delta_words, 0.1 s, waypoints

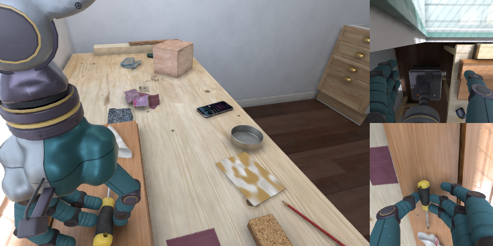R -174 389 225, 0 100 1, -99 0 -17, 27, tips 0 -50 236, 37 41 237, 0 5 230, -37 2 229. L -256 242 -319, 0 100 0, -26 0 97, 202, tips 0 120 232, 37 -117 234, 0 -117 234, -37 -117 234. Camera 480, 1 58 82, 100 -2 0

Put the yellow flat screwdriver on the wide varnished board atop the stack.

R down 5 tipaway 0 close 14t500509499i500500500m500490495r500494497 L right 0
